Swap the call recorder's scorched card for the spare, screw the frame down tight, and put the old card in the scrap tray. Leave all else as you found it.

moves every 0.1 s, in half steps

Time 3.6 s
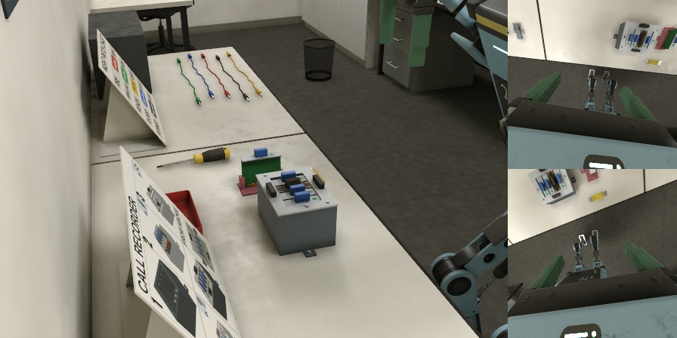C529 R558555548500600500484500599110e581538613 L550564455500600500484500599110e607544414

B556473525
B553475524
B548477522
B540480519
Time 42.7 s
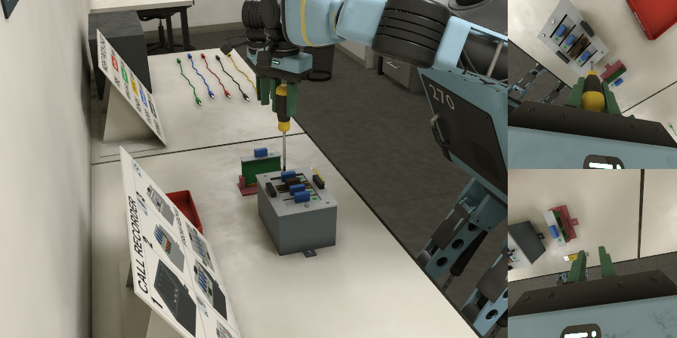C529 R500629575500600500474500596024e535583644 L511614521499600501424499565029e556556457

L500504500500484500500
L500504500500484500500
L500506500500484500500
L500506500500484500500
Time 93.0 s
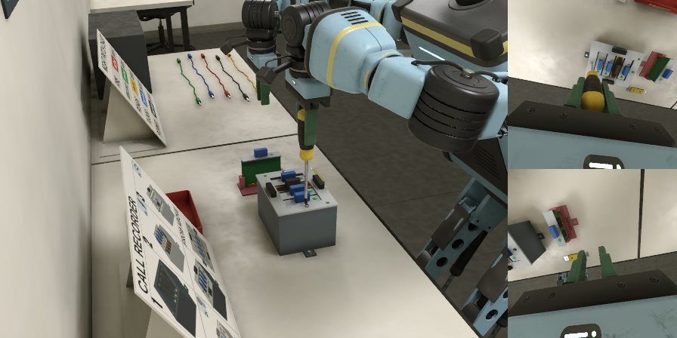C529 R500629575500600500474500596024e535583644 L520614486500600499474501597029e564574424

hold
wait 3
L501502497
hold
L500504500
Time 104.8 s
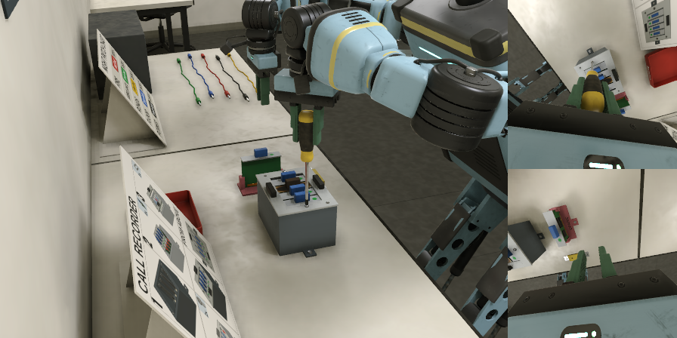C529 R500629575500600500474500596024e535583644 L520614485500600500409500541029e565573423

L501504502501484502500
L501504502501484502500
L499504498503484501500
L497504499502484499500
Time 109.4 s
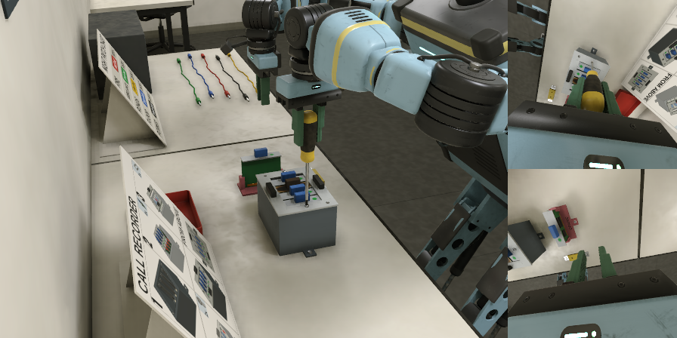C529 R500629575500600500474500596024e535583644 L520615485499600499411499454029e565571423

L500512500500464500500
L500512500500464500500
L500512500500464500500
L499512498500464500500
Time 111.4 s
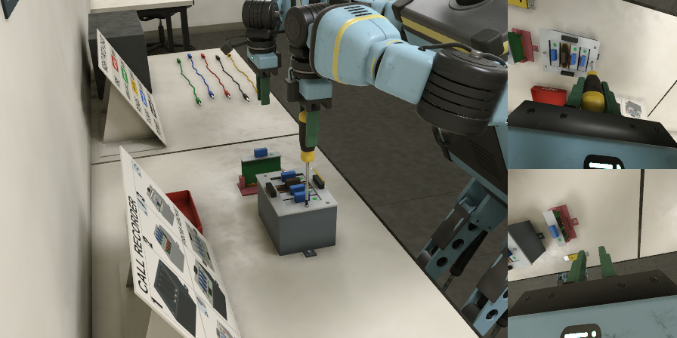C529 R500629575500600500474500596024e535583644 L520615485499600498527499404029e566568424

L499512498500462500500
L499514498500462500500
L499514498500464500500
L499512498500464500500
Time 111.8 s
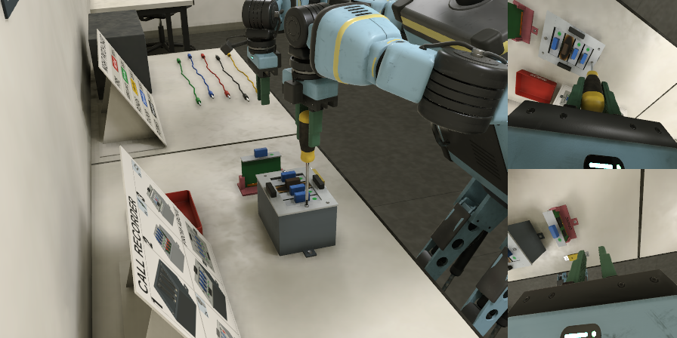C529 R500629575500600500474500596024e535583644 L521615484499600499552499415029e566567423

L499512498500464500500
L499514498500464500500
L499514498500464500500
L497512499499464498500
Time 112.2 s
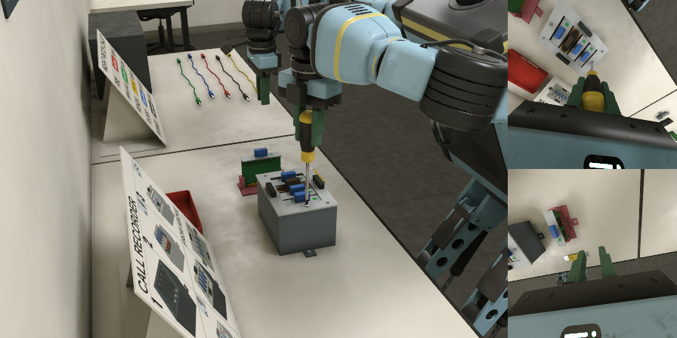C529 R500629575500600500474500596024e535583644 L521615484499600499573500432029e566567423

L497512499499464498500
L501512502498464501500
L501514502498464501500
L499512498500464500500
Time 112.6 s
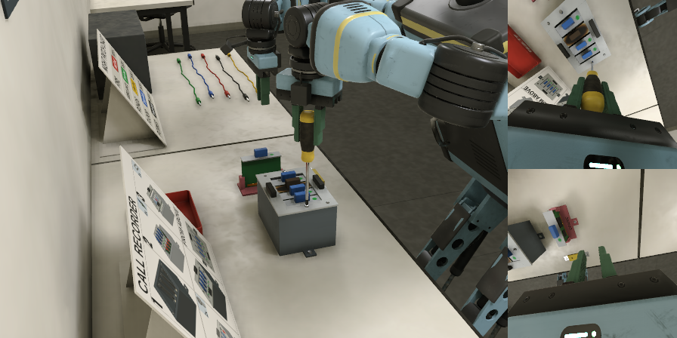C529 R500629575500600500474500596024e535583644 L521615485499600498589500454029e566566424

L498512496502464499500
L499514498500464500500
L501514497500464500500
L499514498500464500500
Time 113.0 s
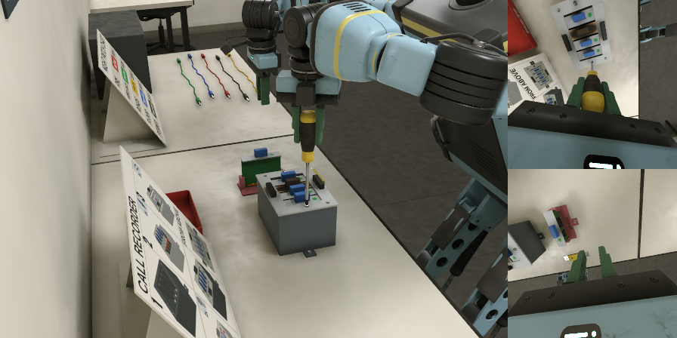C529 R500629575500600500474500596024e535583644 L521615485500600498598500479029e567565424

L497508499499472498500
L497500499499490498500
L501496497500504500500
L503496501498508501500
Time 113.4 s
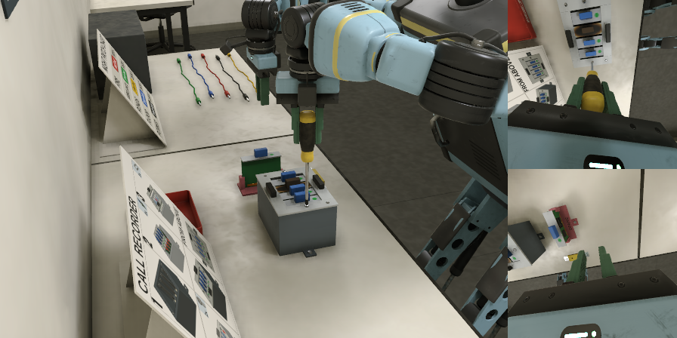C529 R500629575500600500474500596024e535583644 L521614484500600499599500489029e567565424

L503498501498506501500
L500498500
L499496498
L500494500
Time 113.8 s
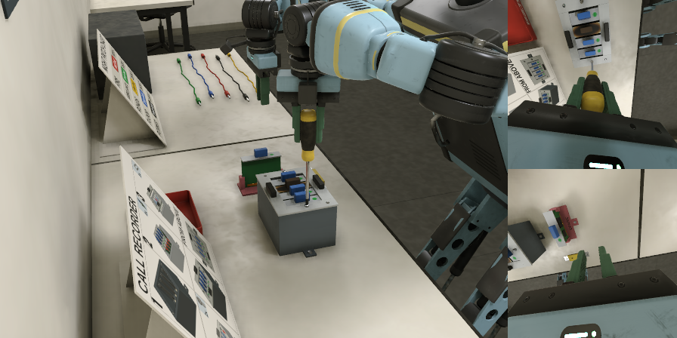C529 R500629575500600500474500596024e535583644 L521614484500600498599500487029e567564424

hold
L500498500
hold
L500500500
hold
L500500500
hold
L498500496502500499500
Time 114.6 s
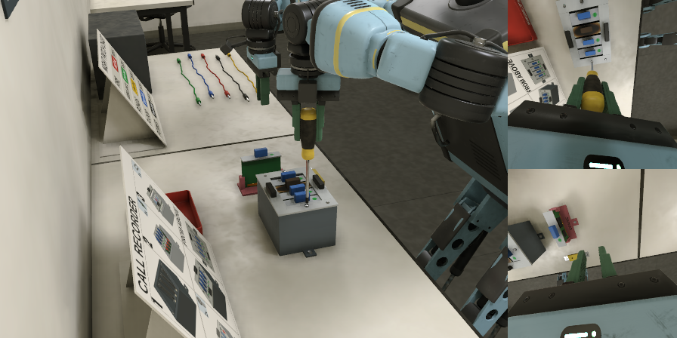C529 R500629575500600500474500596024e535583644 L521613484500600498599500487029e567564424

hold
L497500499501518497500
L499500503499552498500
L501500502500578500500
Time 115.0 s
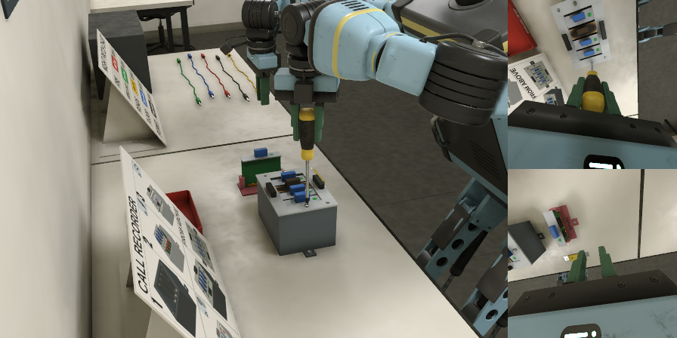C529 R500629575500600500474500596024e535583644 L521613484501600499595499469029e566565424

L500500500500588500500
L499500498500590500500
L501500502500588500500
L501500502500588500500
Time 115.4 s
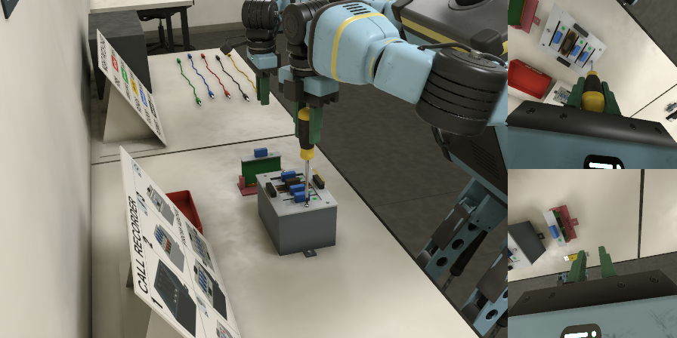C529 R500629575500600500474500596024e535583644 L520613484500600499561499421029e566568424

L500500500500590500500
L499498498502590499500e499506498
L501500497502588499500
L500500500500588500500
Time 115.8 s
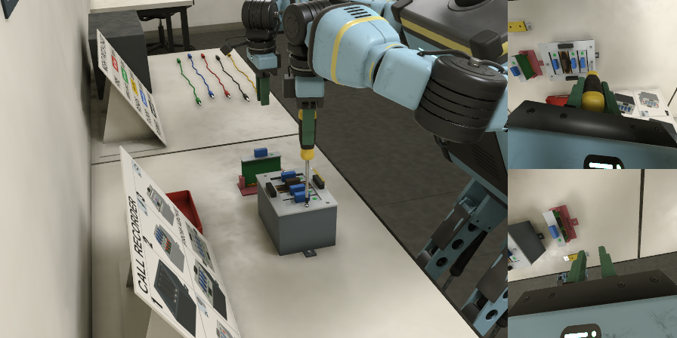C529 R500629575500600500474500596024e534583644 L520613484500600499489499401029e565571423

L500500500500588500500
L498500501499590498500
L500500500500590500500
L501500502500590500500e500504500
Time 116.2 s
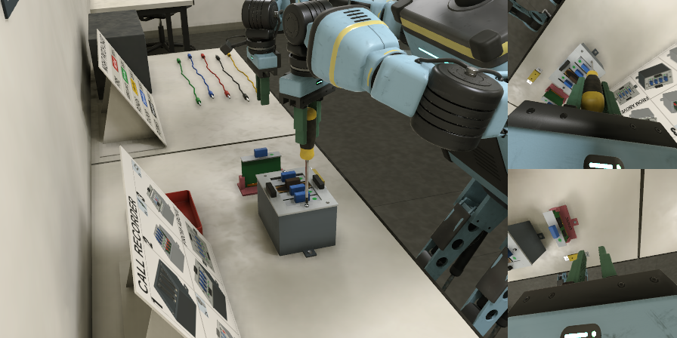C529 R500629575500600500474500596024e535583644 L520613484499600500429499430029e565573423

L500498500500588500500
L501498502500588500500
L501504502499590498500
L500500500500590500500e502492499
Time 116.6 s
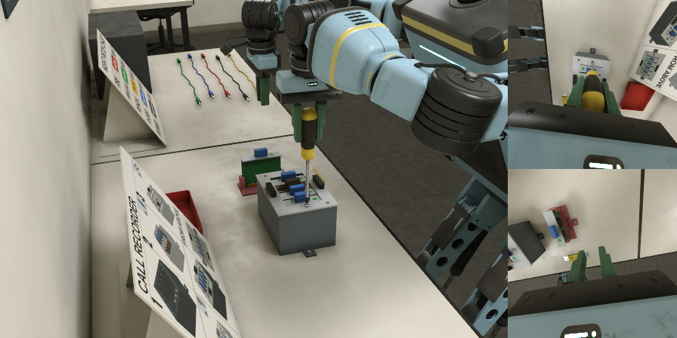C529 R500629575500600500474500596024e535582644 L520613485499600500400499490029e564575423

L499500498502588499500e504484498
L502498499500588500500
L500498500500590500500
L498500501499590498500
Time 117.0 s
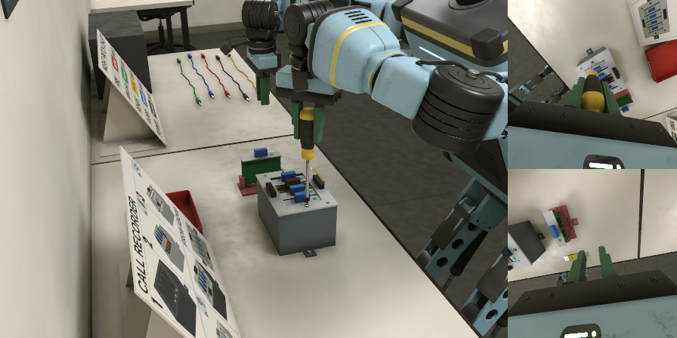C529 R500629575500600500474500596024e535582644 L520613485500600500417499555029e565574423

L500500500499590498500
L503500501500588500500e502492499
L501500502500588500500e506480498
L500498500500588500500
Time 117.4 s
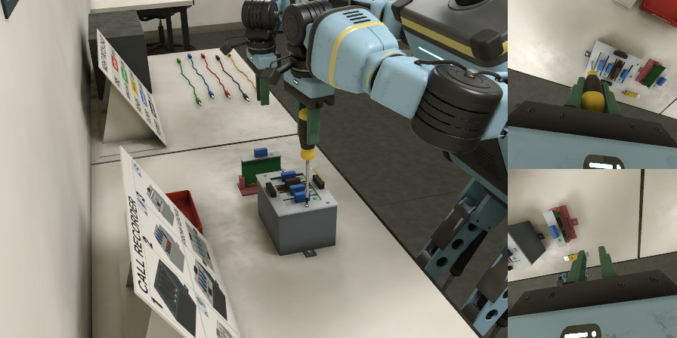C529 R500629575500600500474500596024e535583644 L521613485500600500470500595029e565573423

L501498497502590499500
L502500499500574500500
L500502500500536500500
L500500500
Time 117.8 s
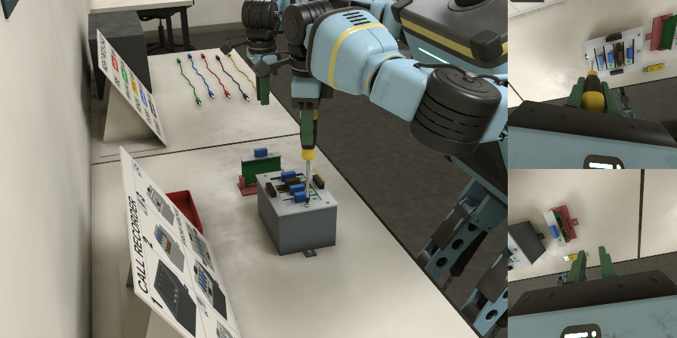C529 R500629575500600500474500596024e535583644 L521613485500600500520500598029e564575423

hold
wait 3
L498500501
hold
hold
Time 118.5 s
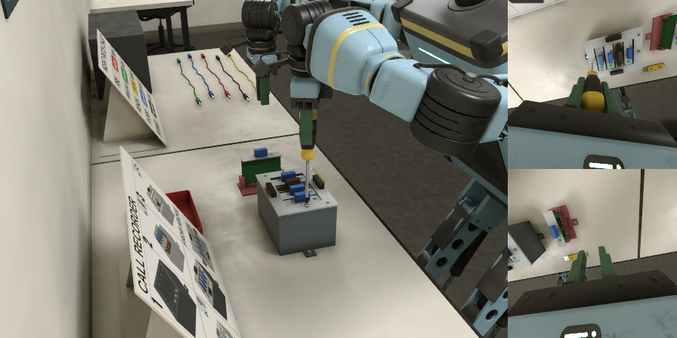C529 R500629575500600500474500596024e535583644 L521613485501600500520500598029e564575423

L501500502
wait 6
L500502500
L500504500
L499506498
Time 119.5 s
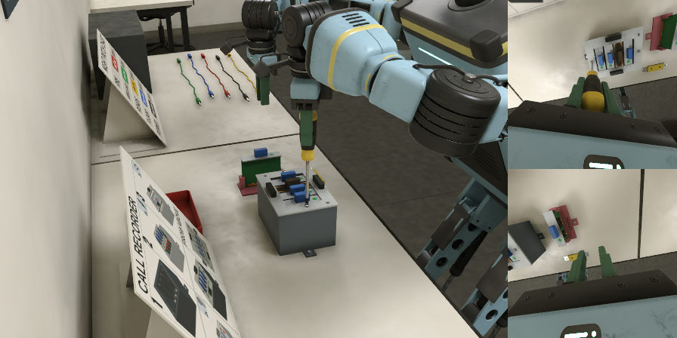C529 R500629575500600500474500596024e535583644 L521614485501600500520500598029e564575423

L499506498
L500506500
L500506500
L500506500
hold
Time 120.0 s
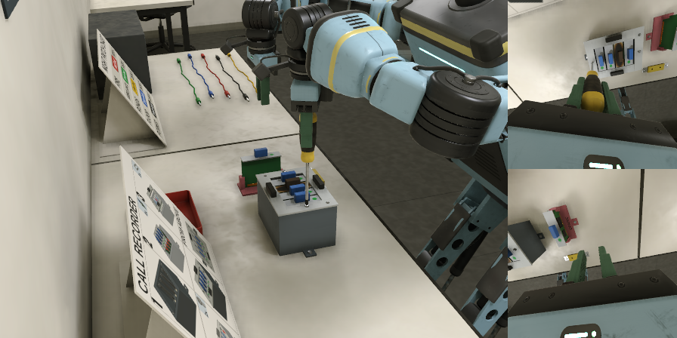C529 R500629575500600500474500596024e535583644 L521615485500600500520500598029e564576423

L498506501499502498500
hold
L500504500500500500500
L502506499
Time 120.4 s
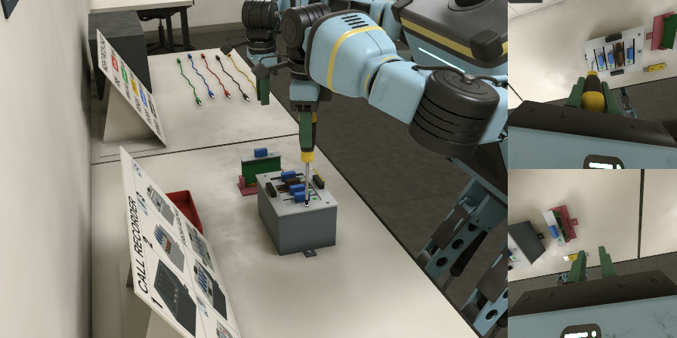C529 R500629575500600500474500596024e535583644 L521615485501600500520500598029e564576424

L500508500
L500510500
L500512500
L500512500500490500500
L500512500500466500500
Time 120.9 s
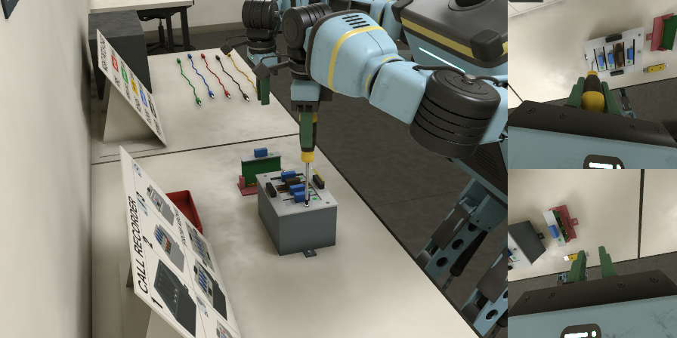C529 R500629575500600500474500596024e535583644 L521615485500600500517500599029e564576423

L500512500500448500500
L500514500500444500500
L499512498502444499500
L499512498502442499500
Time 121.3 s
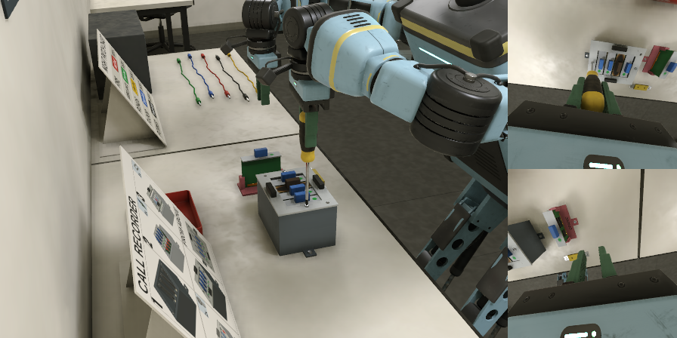C529 R500629575500600500474500596024e535583644 L521615485500600500477500597029e564575423

L498512501499442498500
L498512501499442498500
L500514500500442500500
L499512498500442500500
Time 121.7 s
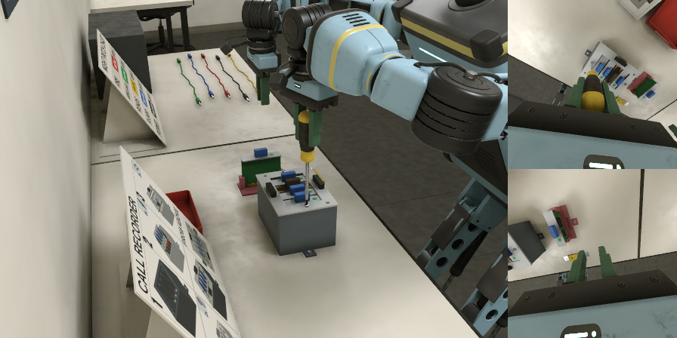C529 R500629575500600500474500596024e535583644 L521615485500600500438500578029e565574423

L500512500500442500500
L500514500500442500500
L499514498500442500500
L500512500500442500500
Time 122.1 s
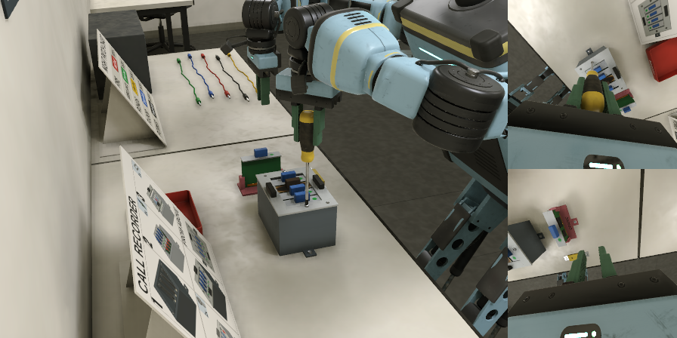C529 R500629575500600500474500596024e535583644 L520615485499600500411499545029e565573423

L499512498500442500500
L500512500500444500500
L497512499499442498500
L497514499499442498500
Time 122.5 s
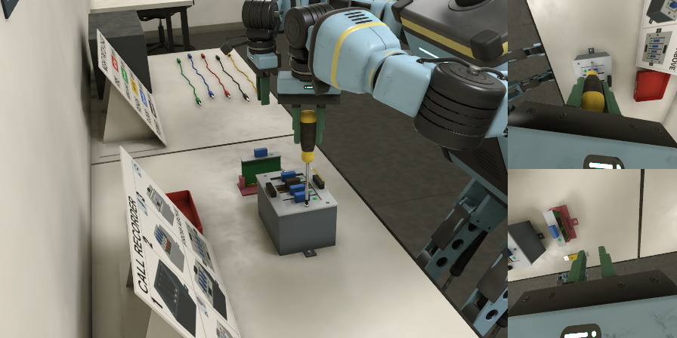C529 R500629575500600500474500596024e535583644 L520615485499600500400499509029e565572423

L499512498500442500500
L499514498500442500500
L499514498500442500500
L501514497500444500500
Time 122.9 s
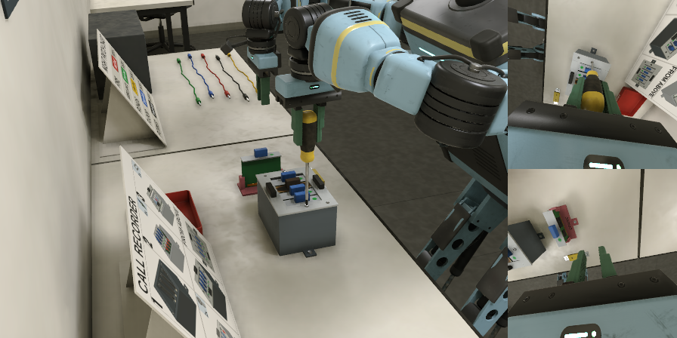C529 R500629575500600500474500596024e535583644 L520615485499600500406500466029e565572423

L501512497500444500500
L497512499499442498500
L499512503497442499500
L499514503497442499500
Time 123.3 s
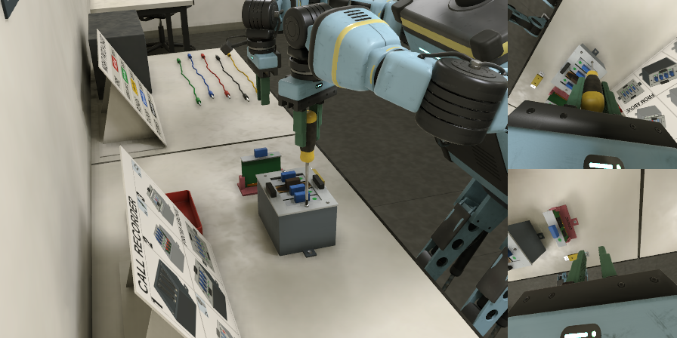C529 R500629575500600500474500596024e535583644 L520615485499600500433499426029e565571423

L501514497500442500500
L499512498500444500500
L499514498500444500500
L497514499499442498500
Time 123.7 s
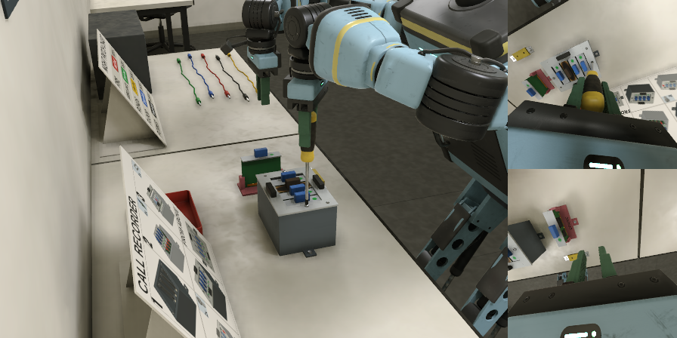C529 R500629575500600500474500596024e535583644 L520615485499600499470499405029e566569423

L497512499499442498500
L501512497500442500500
L501512497500442500500
L501514497500442500500
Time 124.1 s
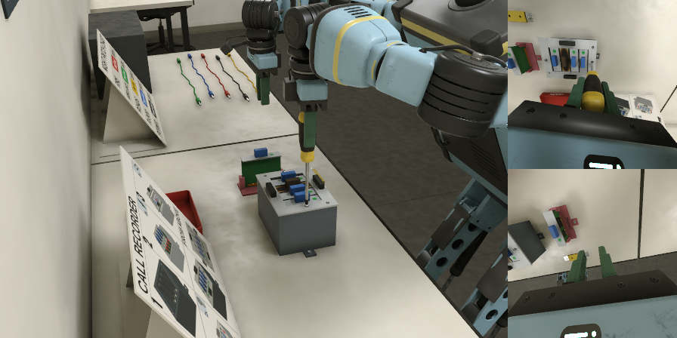C529 R500629575500600500474500596024e535583644 L520615484499600500514500401029e566568423

L499514503497442499500
L501514502497442499500
L499514498499444498500
L500512496502444499500
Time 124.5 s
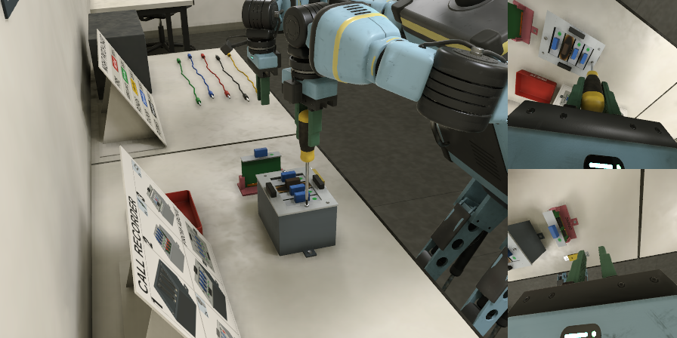C529 R500629575500600500474500596024e535583644 L520615484500600499554499416029e566567424

L502512499500442500500
L499514498499442498500
L500514500499442498500
L499514498499442498500
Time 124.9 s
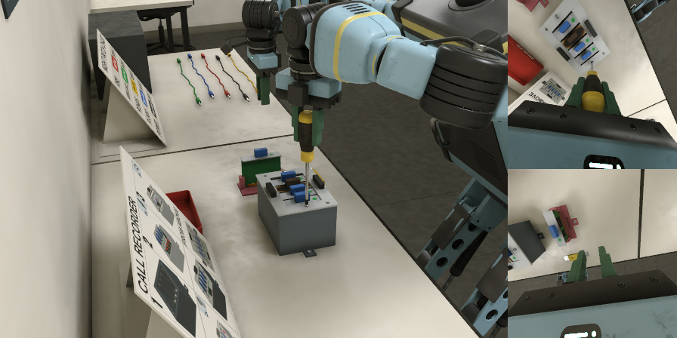C529 R500629575500600500474500596024e535583644 L521615484500600499584500446029e567566424

L499514498499442498500
L497514499499442498500
L502508499500456500500
L502500499
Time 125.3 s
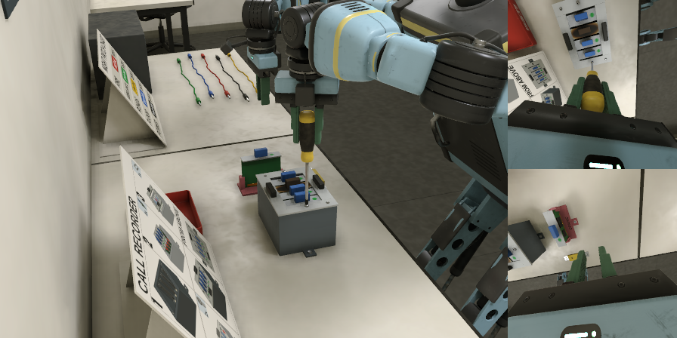C529 R500629575500600500474500596024e535583644 L521614484500600499599500483029e567564424

L500498500499500498500
L500496500499508498500
L503496501498508501500
L503496501
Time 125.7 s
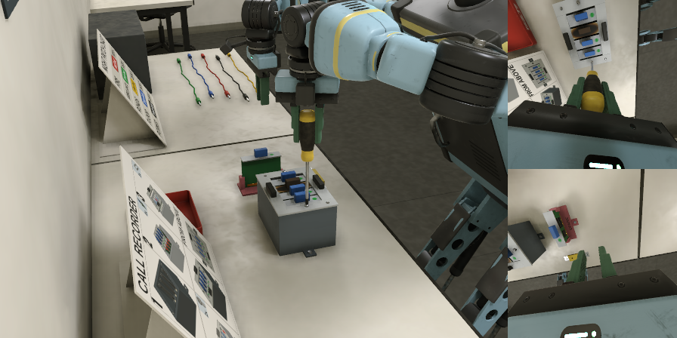C529 R500629575500600500474500596024e535583644 L521614484500600499598499480029e567564424

L501496502
L498496501
L500496500
hold
